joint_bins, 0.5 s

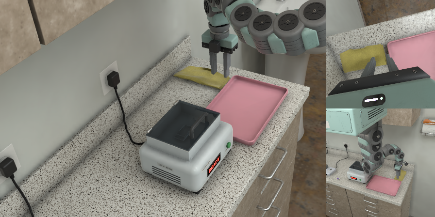R joints 24 3 -31 27 -66 -36 48, 514 -53 50, -1 0 -100, -100 0 1, 36. Torso joints 490. Base. Camera -100 1108 928, 48 -63 -62, -83 -54 -9

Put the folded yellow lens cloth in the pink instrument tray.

139 125 130 124 138 133 132 84 128 128 128 128
